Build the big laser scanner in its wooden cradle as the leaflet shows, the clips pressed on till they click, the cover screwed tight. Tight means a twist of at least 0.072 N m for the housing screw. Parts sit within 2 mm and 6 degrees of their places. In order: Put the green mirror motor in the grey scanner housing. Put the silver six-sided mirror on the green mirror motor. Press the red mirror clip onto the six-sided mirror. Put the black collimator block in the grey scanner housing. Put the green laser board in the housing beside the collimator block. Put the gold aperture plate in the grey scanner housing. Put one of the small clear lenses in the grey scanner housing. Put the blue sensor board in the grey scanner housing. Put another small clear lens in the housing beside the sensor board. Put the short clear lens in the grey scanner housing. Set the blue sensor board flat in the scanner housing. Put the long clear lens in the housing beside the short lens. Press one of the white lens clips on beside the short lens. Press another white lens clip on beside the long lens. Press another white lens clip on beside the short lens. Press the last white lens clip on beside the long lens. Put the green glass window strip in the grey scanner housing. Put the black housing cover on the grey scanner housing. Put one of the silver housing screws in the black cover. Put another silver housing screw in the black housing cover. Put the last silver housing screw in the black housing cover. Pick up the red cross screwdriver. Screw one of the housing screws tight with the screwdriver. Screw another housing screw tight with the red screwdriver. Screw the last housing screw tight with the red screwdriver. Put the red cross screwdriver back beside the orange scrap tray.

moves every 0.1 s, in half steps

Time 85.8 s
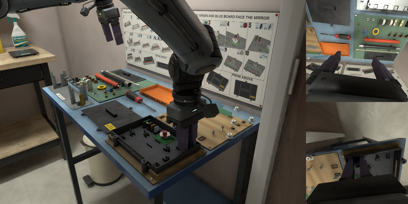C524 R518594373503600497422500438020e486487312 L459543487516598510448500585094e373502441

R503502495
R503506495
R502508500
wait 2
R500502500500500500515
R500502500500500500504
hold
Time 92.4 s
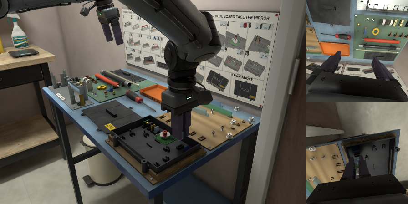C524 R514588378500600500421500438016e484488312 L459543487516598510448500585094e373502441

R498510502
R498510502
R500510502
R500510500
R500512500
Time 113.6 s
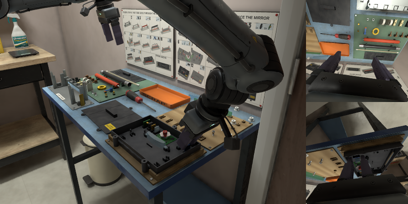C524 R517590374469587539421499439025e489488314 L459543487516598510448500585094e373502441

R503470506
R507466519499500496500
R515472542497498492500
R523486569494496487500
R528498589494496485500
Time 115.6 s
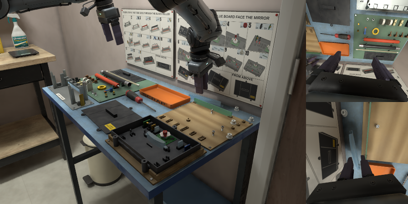C524 R544587456513598515436520426025e507495373 L459543487516598510448500585094e373502441

R508508525
hold
R500500502
hold
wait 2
R499498506502498498500
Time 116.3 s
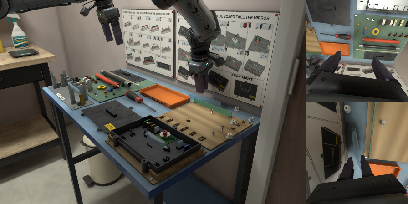C524 R545587458513598515436520426025e507494378 L459543487516598510448500585094e373502441

R498496512e517488503
R496496515504498499500e532478509
Re538474508
R500500498500500500500e538474508
R502502490496502501500e534474509
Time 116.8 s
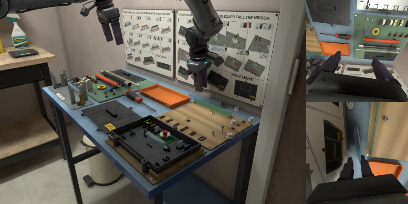C524 R544587461514597517437522426025e515488379 L459543487516598510448500585094e373502441

R504504485496502503500e526480508
R502502490e515488504
hold
hold
R500500500
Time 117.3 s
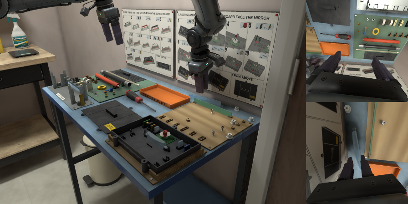C524 R545587458513598516436521426025e518486380 L459543487516598510448500585094e373502441

hold
R498502500
R495506507
R490514512
R486520516
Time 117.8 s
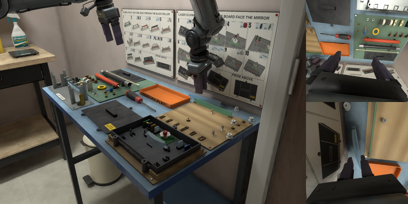C524 R544589460513598516436521426025e517486382 L459543487516598510448500585094e373502441

R484526517
R488528514
R495526509
R501520504
R503514504
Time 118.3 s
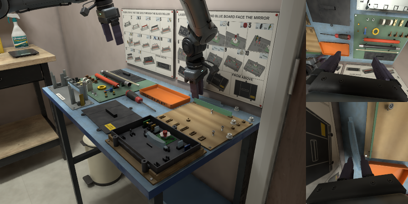C524 R542596463513598516436520426025e513486390 L459543487516598510448500585094e373502441

hold
R502502500
R502500498
hold
R500500500500500500486
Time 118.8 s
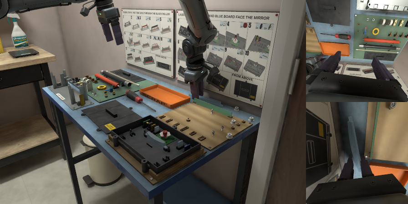C524 R542597463513598516436521426025e512486391 L459543487516598510448500585094e373502441

hold
hold
hold
hold
hold
R500500500
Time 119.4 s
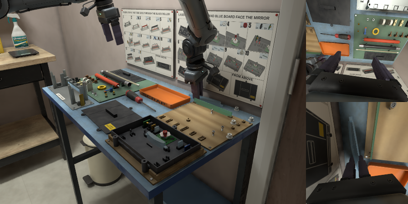C524 R542597463513598516436521426015e512486391 L459543487516598510448500585094e373502441

R500496500
R500492500
R500488500
R498484498
R496476499
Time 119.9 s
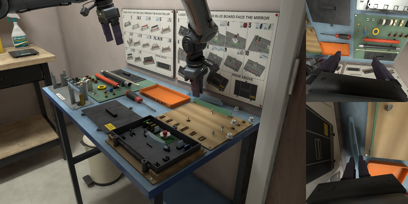C524 R541593463513598516436521426014e514486388 L459543487516598510448500585094e373502441

R495466495
R495452493500506500500
R494446485500518500500
R485464468500538500500
R478486453500554500500
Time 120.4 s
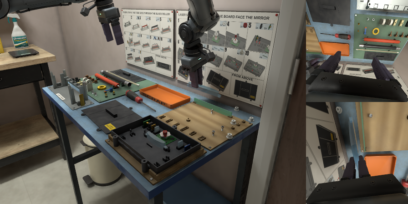C524 R539582457517598513423521440014e516488376 L459543487516598510448500585094e373502441

R473500445500562500500
R475500445500564500500
R475500445500564500500
R473502445498562500500
R473502445498562500500
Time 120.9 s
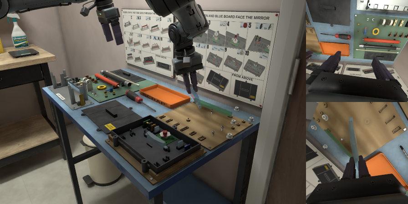C524 R532582442521598501402521495014e506496363 L459543487516598510448500585094e373502441

R473502445500562500500
R473502444500562500500
R473500445500562500500
R472500448500564498500
R471500446500562498500
